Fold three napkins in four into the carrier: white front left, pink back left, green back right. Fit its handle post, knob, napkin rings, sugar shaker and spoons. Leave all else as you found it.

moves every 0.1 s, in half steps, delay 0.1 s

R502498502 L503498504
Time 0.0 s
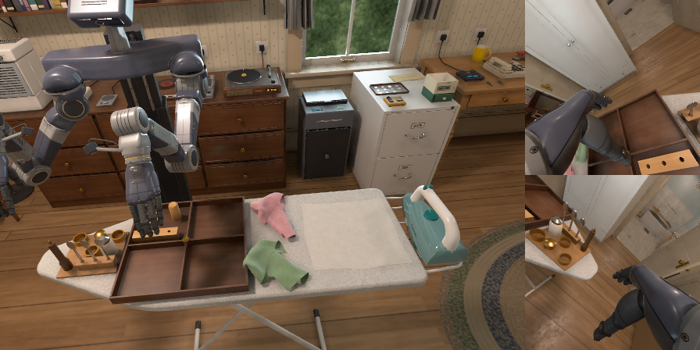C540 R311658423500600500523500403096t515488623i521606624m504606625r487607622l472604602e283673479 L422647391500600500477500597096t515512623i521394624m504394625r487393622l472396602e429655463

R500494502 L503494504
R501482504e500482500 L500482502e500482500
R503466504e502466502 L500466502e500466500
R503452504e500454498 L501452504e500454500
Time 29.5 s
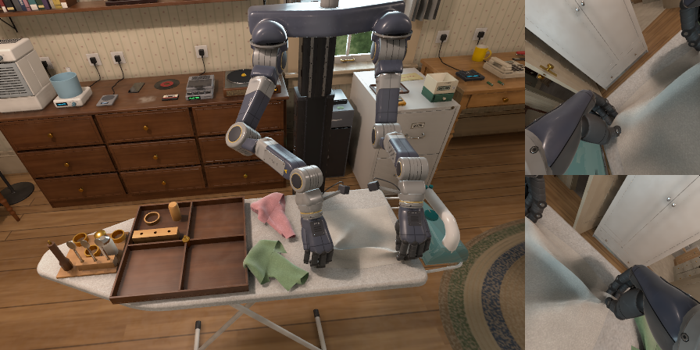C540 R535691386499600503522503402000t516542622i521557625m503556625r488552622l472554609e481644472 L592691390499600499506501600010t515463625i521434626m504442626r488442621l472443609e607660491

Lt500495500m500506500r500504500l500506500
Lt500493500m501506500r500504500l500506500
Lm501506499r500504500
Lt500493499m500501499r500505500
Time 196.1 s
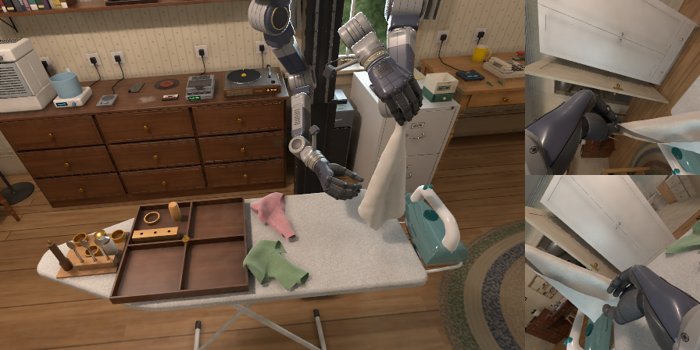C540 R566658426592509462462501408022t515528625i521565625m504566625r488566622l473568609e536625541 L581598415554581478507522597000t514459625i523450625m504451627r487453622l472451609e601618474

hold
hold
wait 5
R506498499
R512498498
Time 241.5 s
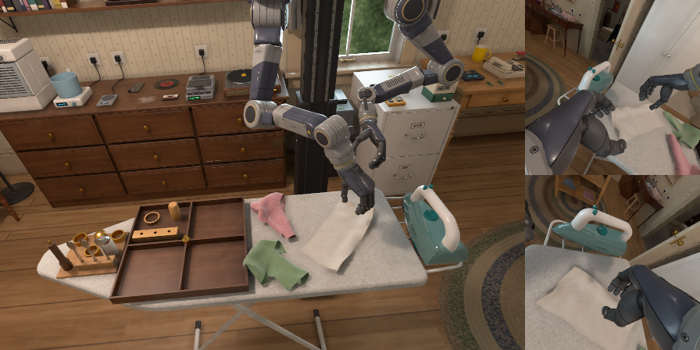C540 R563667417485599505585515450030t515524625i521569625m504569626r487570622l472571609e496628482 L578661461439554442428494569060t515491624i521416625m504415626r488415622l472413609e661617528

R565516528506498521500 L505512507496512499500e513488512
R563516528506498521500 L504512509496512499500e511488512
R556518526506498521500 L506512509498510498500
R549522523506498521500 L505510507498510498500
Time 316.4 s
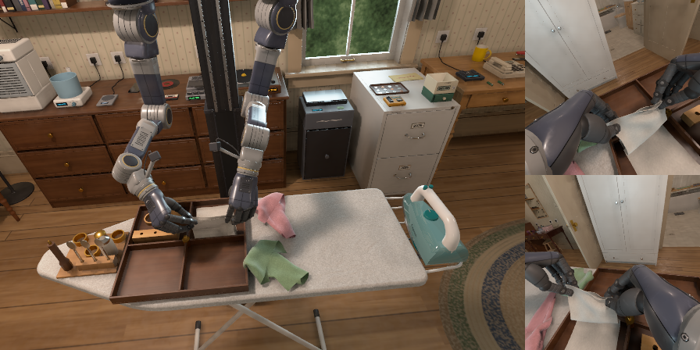C540 R445667403574566508511500401000t514541625i523552626m503551626r487547622l472549609e403636502 L472666405466594501497498600000t516461624i521447626m503449626r488453622l473451609e491633507

hold
hold
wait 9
R500500510496500501500 L500500510498500500500
R500500518492500502500 L500502518494500499500
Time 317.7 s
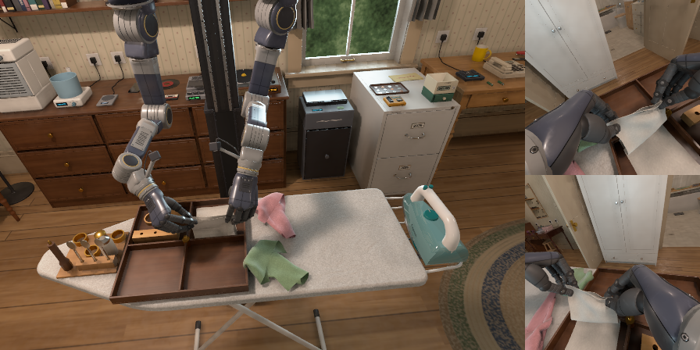C540 R445667403574566508511500401000t514541625i523552626m503551626r487547622l472549609e403636502 L472666405466594501497498600000t516461624i521447626m503449626r488453622l473451609e491633507

R498502529486500503500 L499502527488500500500
R497502535484500503500 L498502533486500501500
R500504539483500505500 L497504537485500499500
R500506539483502505500 L497506537484500499500
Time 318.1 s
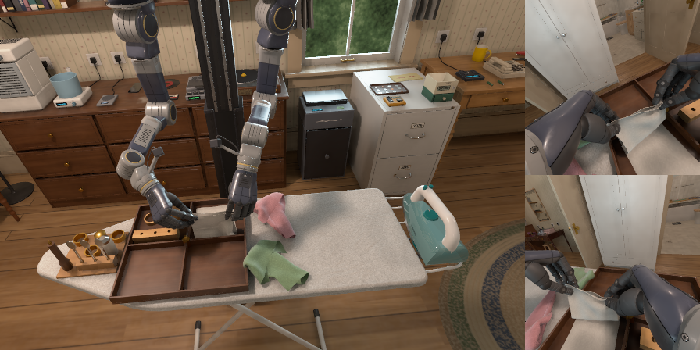C540 R445668408573568502511491401000t514541625i523552626m503551626r487547622l472549609e406636510 L472667409466594494497506600000t516461624i521447626m503449626r488453622l473451609e501636515

R497506537483502505500 L497506535484500499500
R497504537483500507500 L497506535485500499500
R497506537483500507500 L497506535486500501500
R497508537483502507500e531486543 L497508537484500501500
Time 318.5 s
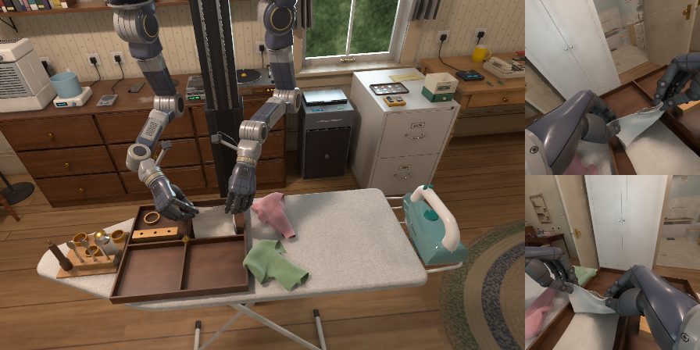C540 R444669416570571492511479403000t514541625i523552626m503551626r487547622l472549609e411635521 L471668417468593482497518598000t516461624i521447626m503449626r488453622l473451609e522635522

R497508537485502509500 L497508537485500499500
R497510537486504511500 L497508535488500500500
R497512537486504511500 L496510533488500500500e532488516
R497512537486504511500 L496512533487500498500e526488517
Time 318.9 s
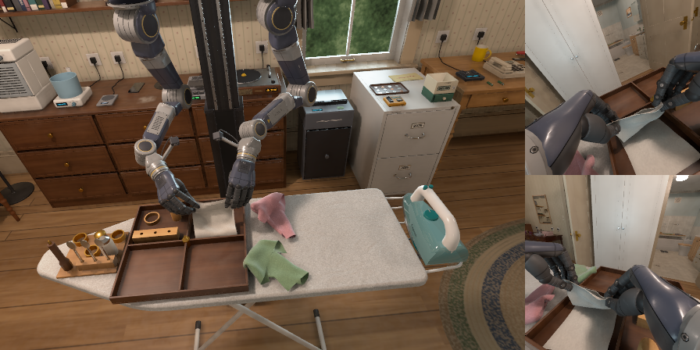C540 R443671423565574482511468406000t514541625i523551626m503551626r487547622l472549609e417631531 L470670424468590472498529596000t516461624i521447626m503449626r488453622l473451609e534632526

R496514533486502513500 L498514531489500498500
R496514529486500513500 L498516531490500500500
R497512527485498515500 L498516531488500500500
R499512525481496518500 L498516531488500502500
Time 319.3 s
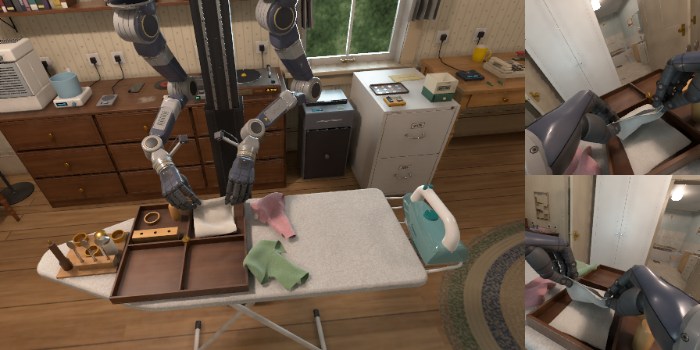C540 R443674430558577473513459410000t514541625i523551626m503551626r487547622l472549609e421627539 L469673430468588464498537593000t516461624i521447626m503449626r488453622l473451609e538629530

R498514521481496518500 L498516531488500502500
R500514518483496516500 L498518529488502502500
R498512513486496513500 L500516522490502502500
R500510508490496510500 L501512516492500502500
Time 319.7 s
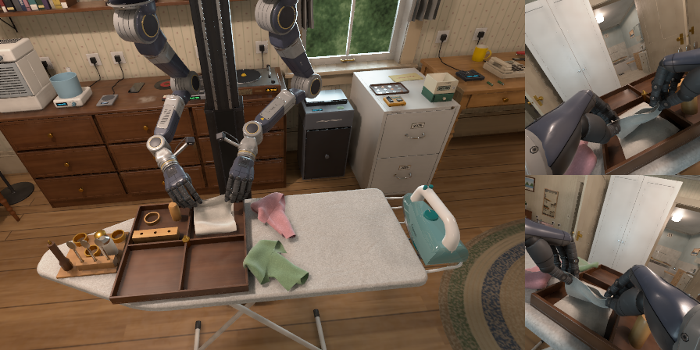C540 R442677434549579464521449417000t514541625i523551626m503551626r487547622l472549609e423624543 L468677437467584457498545589000t516461624i521447626m503450626r488453622l473451609e539628536

R499504504
L500500502
hold
hold
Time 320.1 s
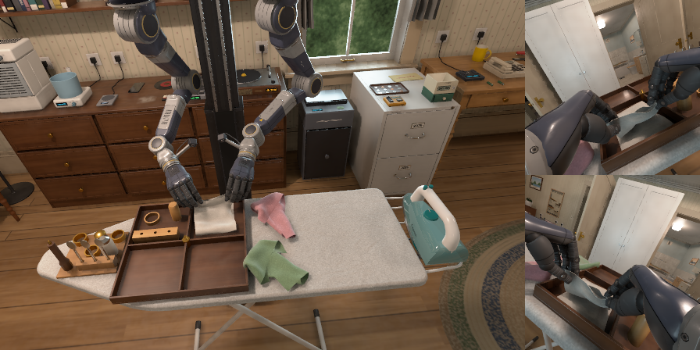C540 R442679435546580461525446419000t514541625i523551626m503551626r487547622l472549609e424624544 L468679439466582454498548588000t516461624i521447626m503450626r488453622l473451609e540627536

R498500500 L504498499
hold
R498500500 L502500500
R497504507 L501504506
R496508513e495498507 L501506514
R495510517e494496509 L502508518
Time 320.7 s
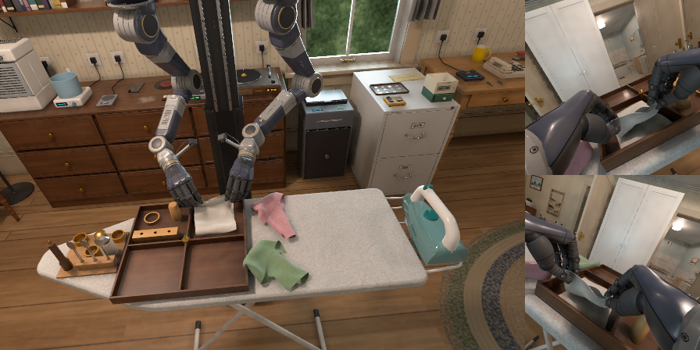C540 R442679436546580461525446419000t514541625i523551626m503551626r487547622l472549609e424623544 L468679440466582454498548588000t516461624i521447626m503450626r488453622l473451609e540627536

R495510517 L501510516
R496506511 L502506510
hold
hold
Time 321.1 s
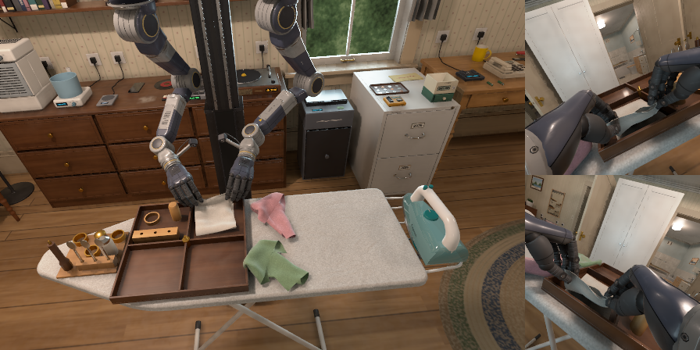C540 R442681439546580461525446419000t514541625i523552626m503551626r487547622l472549609e424623546 L468681443466582454498548587000t516461624i521447626m503450626r488453622l473451609e541626536

hold
R498500500
Rt503517493i498490496m501495497r500502500l500502500 L502498500t501485494i499511496m501505497r500498500l500498500
Rt502506497i498499498m501503498r500507500l499507501 Lt500494497i500502498m501497499r499493500l499495500
Rt501493500i499509500m501511500r500514500l499512501 Lt500505499i500492499m501489500r500486500l499484501
Rt501488500i499514501m500512500l500513500 Lt499509500i500488500m501488500l500484501
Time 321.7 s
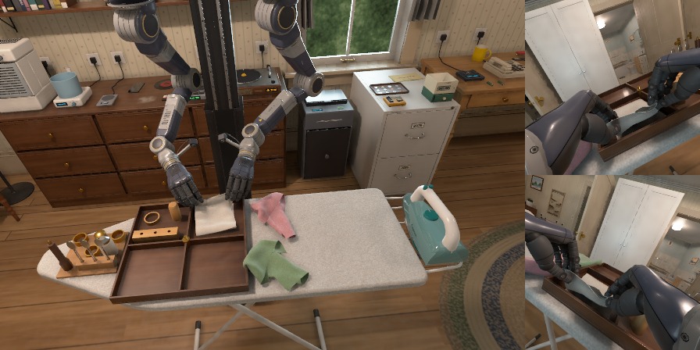C540 R442681439546580461525446419000t514541624i522553626m504554626r487551622l472553610e424623546 L468681443466582454498548588000t516461624i521446626m503448625r487449622l472448609e541626536

Rt502486500i499512499m500510500r501508499 Lt499511501i499488500m501488500r501492499l500489500
Rt500492500i499506499r500506500l501506499 Lt499507501i500494500m500494500r500494500l501495499
Ri500501499m500501499l501504500 Lm500498500
Li500501500
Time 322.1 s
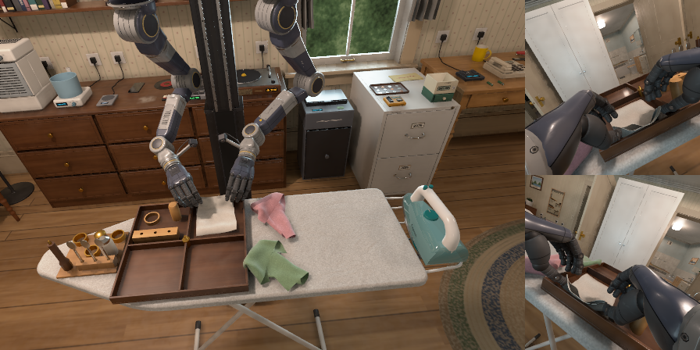C540 R441681439546580461525446419021t515529624i521565625m504565625r488563621l472564609e424623546 L468681442466582454498548588021t515471624i521435626m504435625r488437621l472434609e541626536

Rl500502500
Rr500501500
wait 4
L498500500
hold
L498500500
hold
hold
R497492507 L502494508
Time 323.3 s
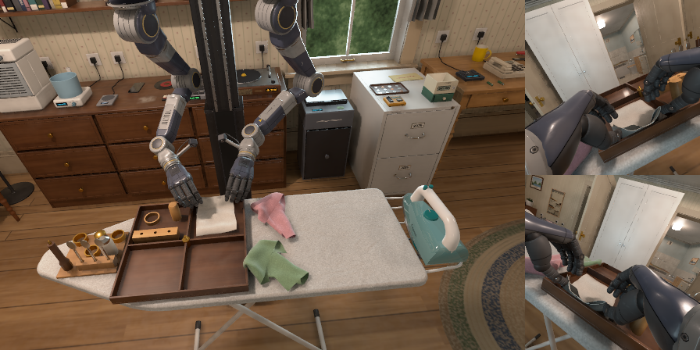C540 R442681439546580461525446419021t515529624i521565625m504564625r487565622l473567609e424623546 L468681442466582454498548587021t515471624i521436626m504436625r487436622l473433609e541626536

R494484513e491492516 L503486516
R496474513502500502500 L505474515502500500500
R498466509507500503500 L508466511506500501500
R496460503510498500500 L509462504510500500500
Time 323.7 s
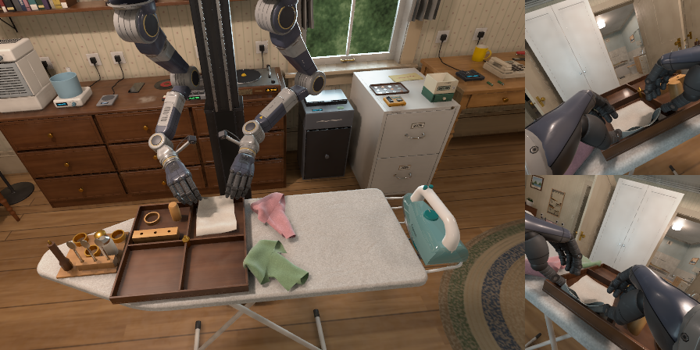C540 R441678441545580461525447419021t515529624i521565625m504564625r487565622l473567609e422621549 L468678444466582454498548588021t515471624i521436626m504436625r487436622l473433609e543625538

R496458499514498499500 L510460500514500499500
R495458497515500501500 L507456496515500501500
R497458496515500501500 L505456495515500501500
R499464496512500500500 L503464495512500500500
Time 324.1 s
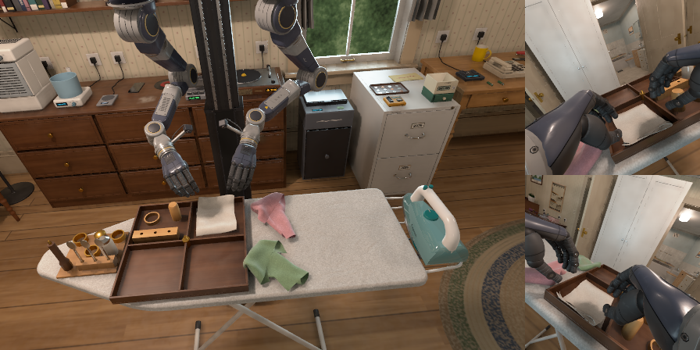C540 R440669441545584470526455414021t515529624i521565625m504564625r487565622l473567609e420620551 L470669445466586462497539592021t515471624i521436626m504436625r487436622l473433609e545623540

R497474496508500500500 L500474498508500500500
R498486498 L500486500504500501500
hold
hold
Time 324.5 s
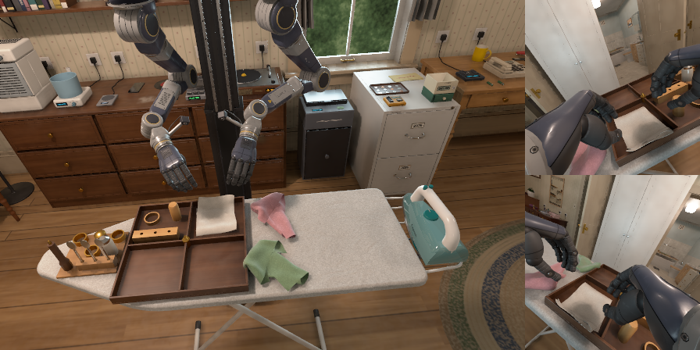C540 R440664440544586475526461412021t515529624i521565625m504564625r487565622l473567609e420621550 L471663444465588468497533594021t515471624i521436626m504436625r487436622l473433609e547623538

hold
hold
hold
R498500500
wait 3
R505500497503502504500t500505500i500496500m500496500r500494500l500495500 L506496501502500500500t500508500i500492500m500492500r500491500l500492500
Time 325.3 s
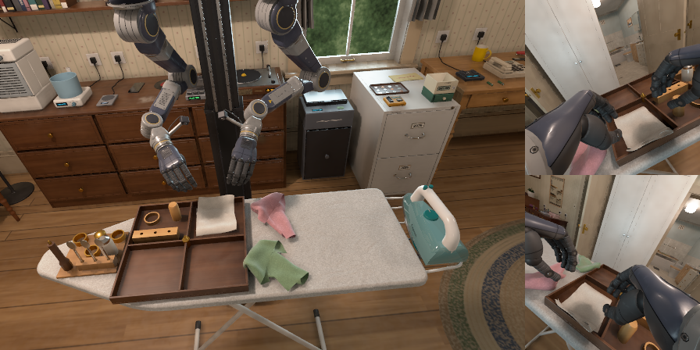C540 R440664440544586475526461412021t515529624i521565625m504564625r487565622l473567609e420621550 L471663444465588468497533594021t515471624i521436626m504436625r487436622l473433609e547623538

R512502489505504507500 L512492500504500501500t500515500i500485500m500485500r500489500l500486500e517492493
R521504484509506513500i500496500m500496500r500494500l500495500 L520488498505500503500r500489500l500486500
R528506478511506516500t500504500i500495500m500496500r500494500l500495500 L528484497507502503500r500491500
R530508476512506518500t500504500m500496500r500494500l500495500 L530480496509502502500
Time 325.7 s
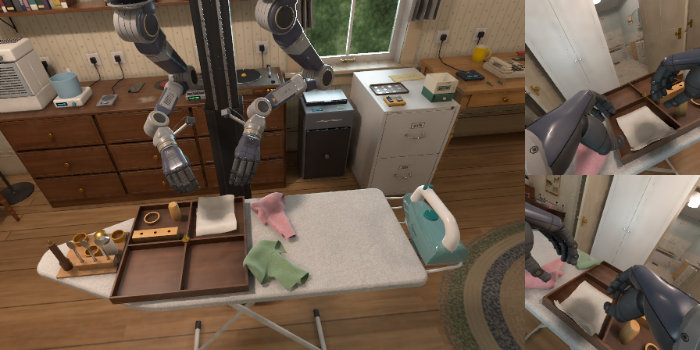C540 R443665438537590479526468409012t515533624i521561625m504560625r487559622l472562609e421622548 L474662444464589471497530595047t515484624i521422626m504422625r487424622l472419609e550621537

R528514478512508518500t500504500i500495500m500496500r500494500l500495500 L530480496509500502500
R526518478511508516500t500504500i500495500m500496500r500495500l500495500e513514471 L528480497507500503500
R524520479511508516500t500504500i500495500m500496500l500495500e502518467 L528480497507500503500
R525522481512506518500t500504500i500495500m500496500e503518465 L528480497509500502500
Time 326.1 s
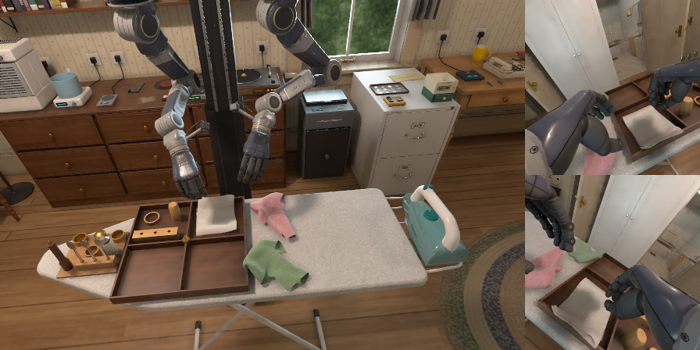C540 R449668432524596485524479405002t515538624i521555626m504555625r487552622l472555609e424625542 L481657443462589477497524597051t515486624i521421626m504421625r487420622l472418609e556617535

R525524481510506518500t500504500m500496500e507516464 L528480497509500502500
R523528481507506513500t500503499i499497499m500499500 L528482497507500503500
R523534483506504509500t501509497i499494498m500498499 L528482498507500503500
R524542485t502515494i499491496m500497498 L528482498509500502500
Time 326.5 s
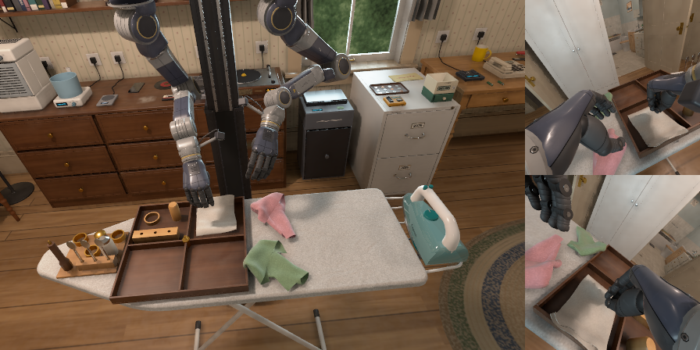C540 R454675428512599492522489403000t515541624i521552626m504552625r487551622l472553609e425628534 L488653442460590483497518598051t515486624i521421626m504421625r487420622l472418609e563612533

R522548486t502517493i499489496m500496498 L526482499508500500500
R516542489 L520484498506500501500
R509532494 L514488499
R504518499 L506494501
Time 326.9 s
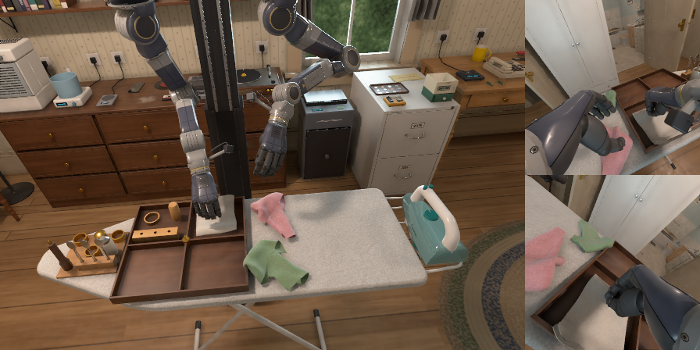C540 R459684425511599493522490403000t514544623i521551626m504550624r487551622l472553609e424631529 L493650442458590488497512599051t515486624i521421626m504421625r487420622l472418609e570606530

Rm501497499 L500496502500500500500
L498498502
hold
hold
hold
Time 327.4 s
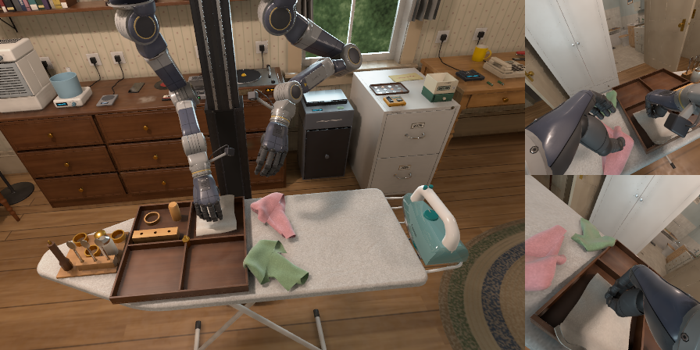C540 R459686425511599492522490403000t514544623i521551626m504550624r487551622l472553609e423631528 L494649442458590488497512599051t515486624i521421626m504421625r487420622l472418609e571604529

hold
L496498503
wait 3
R498506500
R498512500
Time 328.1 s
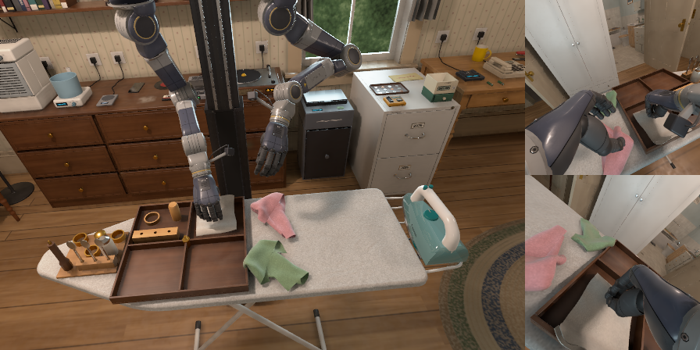C540 R459686425511599492522490403000t514544623i521551626m504550624r487551622l472553609e423631528 L494649442458590488497512599051t515486624i521421626m504421625r487420622l472418609e571605529

R498514502
R498514502
R498508502
R498502502
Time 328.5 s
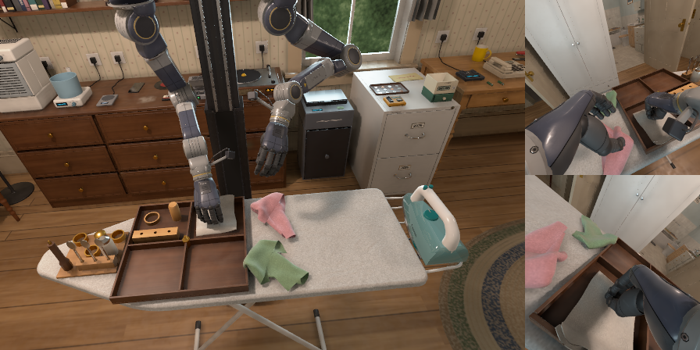C540 R459689425511599492522490403000t514544623i521551626m504550624r487551622l472553609e423631527 L494649442458590488497512599051t515486624i521421626m504421625r487420622l472418609e571605529

Rr500496500l500496500
hold
hold
R498500498
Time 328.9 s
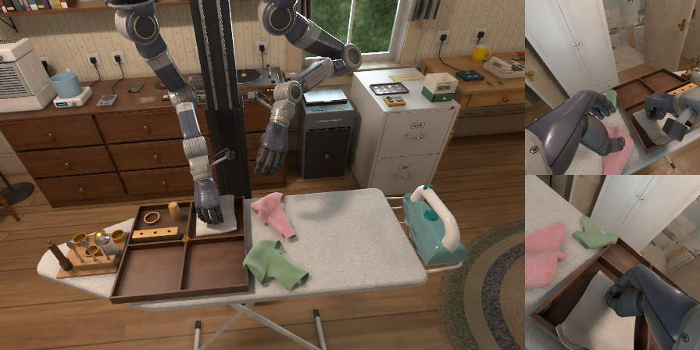C540 R460689425511599492522490403000t514544623i521551626m504550624r487548622l472549609e423631527 L494649442458590488497512599051t515486624i521421626m504421625r487420622l472418609e571605529

R499500494
R500498488
R499498484
R499500484e497504482
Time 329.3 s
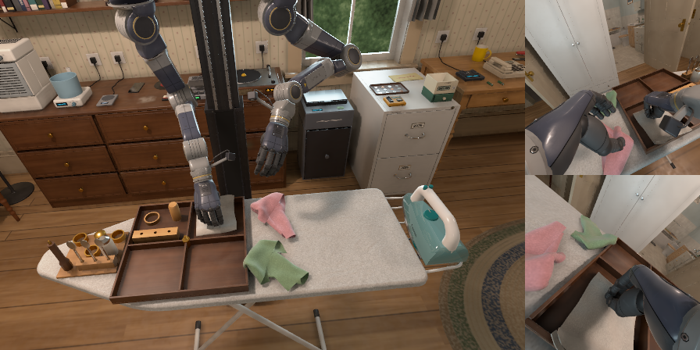C540 R460689423511599492522490403000t514544623i521551626m504550624r487547622l472549609e422632525 L494649442458590488497512599051t515486624i521421626m504421625r487420622l472418609e571605529

R499500486e499504484
R500498488e493504485
R498498492e492504489
Re497502495
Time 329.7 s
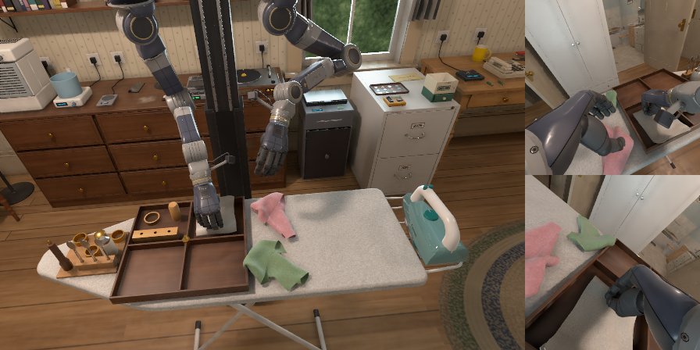C540 R460689419511599492522490403000t514544623i521551626m504550624r487547622l472549609e421633521 L494649442458590488497512599051t515486624i521421626m504421625r487420622l472418609e571604529

hold
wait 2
R499492504 L498500502
R497486507
R498484513
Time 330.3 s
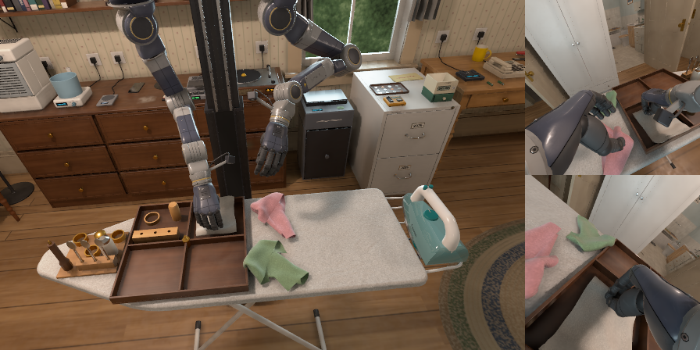C540 R460689419511599492522490403000t514544623i521551626m504550624r487547622l472549609e420633521 L494649442458590488497512599051t515486624i521421626m504421625r487420622l472418609e571604529

R498488519
R497496527
R496502529
R495508525r500504500l500504500
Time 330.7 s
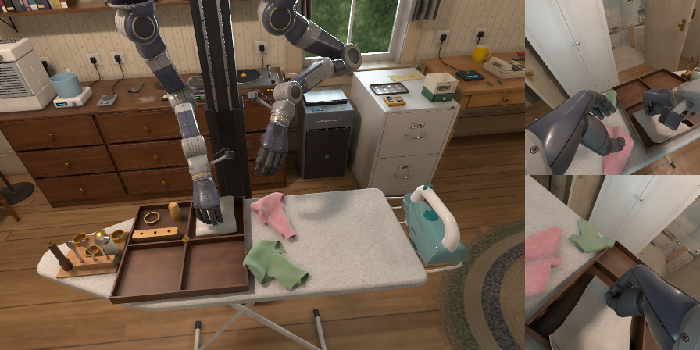C540 R460686423511599492522490403000t514544623i521551626m504550624r487547622l472549609e423632526 L494649442458590488497512599051t515486624i521421626m504421625r487420622l472418609e571604529

R496512519
R498516511
R499516504
Rr500498500l500499500
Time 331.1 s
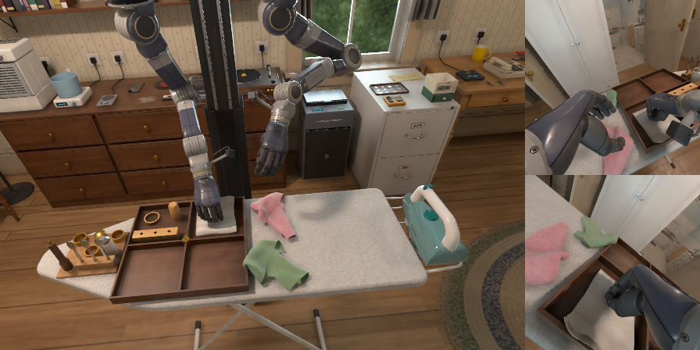C540 R459689427511599492522490403000t514544623i521551626m504550624r487550622l472552609e424630529 L494649442458590488497512599051t515486624i521421626m504421625r487420622l472418609e571604529

R496504503r500496500l500496500
hold
hold
hold
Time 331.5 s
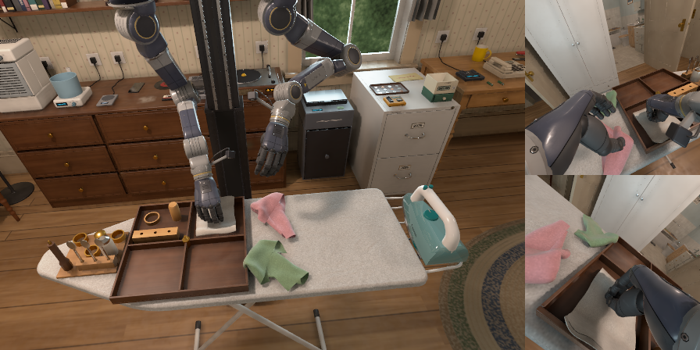C540 R459690427511599492522490403000t514544623i521551626m504550624r487548622l472550609e424630529 L494649442458590488497512599051t515486624i521421626m504421625r487420622l472418609e571604529

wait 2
R498504500
R497504496
R498504490
R499504486
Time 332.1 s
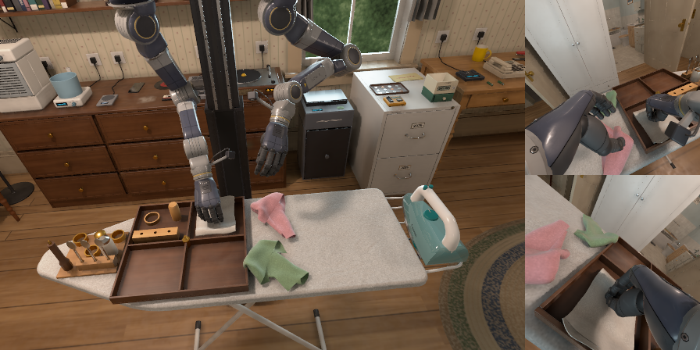C540 R459690426511599492522490403000t514544623i521551626m504550624r487547622l472549609e424631529 L494649442458590488497512599051t515486624i521421626m504421625r487420622l472418609e571605529

R499504484
R499504484
R499504484
R499504486
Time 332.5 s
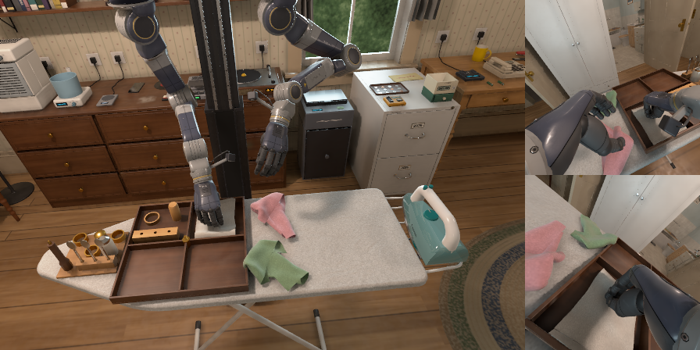C540 R460690422511599492522490403000t514544623i521551626m504550624r487547622l472549609e422632525 L494649442458590488497512599051t515486624i521421626m504421625r487420622l472418609e571605529

R498504488
R496504493
R497504496
hold
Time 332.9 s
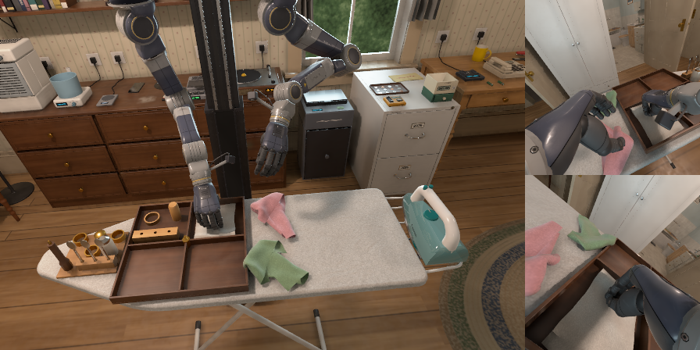C540 R460690420511599492522490403000t514544623i521551626m504550624r487547622l472549609e420633522 L494649442458590488497512599051t515486624i521421626m504421625r487420622l472418609e571605529

hold
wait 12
R498488502t502512496i499492497m500500499r500503500l500502500
R496470503t501497500i500508501m500509501r499511501l498510502
R494448501500502498500t501478502i500519501m500519502r499529502l499527501
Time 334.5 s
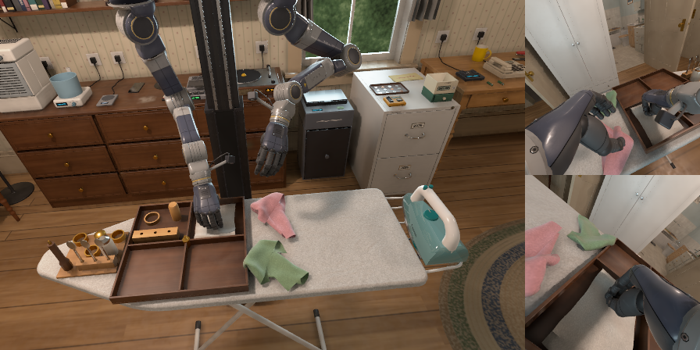C540 R460689420511599492522490403000t514544623i521552626m504550624r487547622l472549609e420633522 L494649442458590488497512599051t515486624i521421626m504421625r487420622l472418609e571605529

R492434502501502494500t501472502i500524500m500523502r500528500l500529500
R488428502502502489500t500474501i500518499m500516500r501519499
R484428503502504487500i500512498m500513499r501508498l501510498
R478432504501504485500i500506499r500504499l501504499
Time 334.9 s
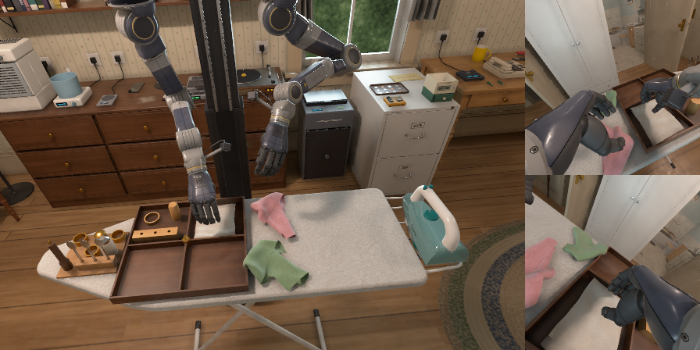C540 R458676420515599492520490403038t515520625i521574626m504572626r487576623l471578610e420633523 L494649442458590488497512599051t515486624i521421626m504421625r487420622l472418609e571604529

R475434507503504485500e507498505
R471434508503504485500r500502500
R467436509501504485500
R471448508502502487500
